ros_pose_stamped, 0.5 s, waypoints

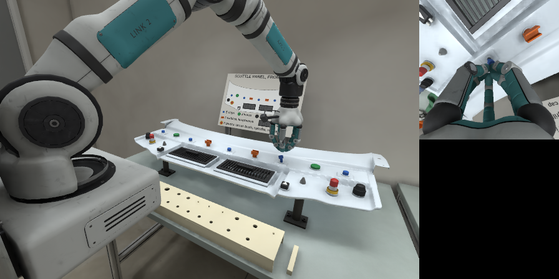R 655 -225 222, 1 0 -100, 100 0 1, 5, tips 0 -10 146, 10 -3 145, 5 8 145, -7 9 145, -10 -3 144. Base. Camera -66 -357 485, 80 50 -33, 53 -85 1
pose: {position: {x: 0.6552, y: -0.2246, z: 0.2219}, orientation: {x: 0.709, y: 0.706, z: 0.001, w: 0.004}}
gripper: {position: 0.0047}
thumb: {thumb_x: 0.0000, thumb_y: -0.0099, thumb_z: 0.1461}
index: {index_x: 0.0101, index_y: -0.0028, index_z: 0.1452}
middle: {middle_x: 0.0052, middle_y: 0.0084, middle_z: 0.1452}
ring: {ring_x: -0.0071, ring_y: 0.0087, ring_z: 0.1448}
little: {little_x: -0.0103, little_y: -0.0033, little_z: 0.1445}
base: {forward: 0.0000, left: 0.0000, turn_left: 0.000}

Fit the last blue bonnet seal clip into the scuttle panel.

pose: {position: {x: 0.6557, y: -0.2235, z: 0.2142}, orientation: {x: 0.709, y: 0.705, z: 0.017, w: -0.001}}
gripper: {position: 0.0000}
thumb: {thumb_x: 0.0000, thumb_y: -0.0057, thumb_z: 0.1469}
index: {index_x: 0.0079, index_y: -0.0029, index_z: 0.1470}
middle: {middle_x: 0.0042, middle_y: 0.0062, middle_z: 0.1471}
ring: {ring_x: -0.0059, ring_y: 0.0075, ring_z: 0.1469}
little: {little_x: -0.0088, little_y: -0.0024, little_z: 0.1460}
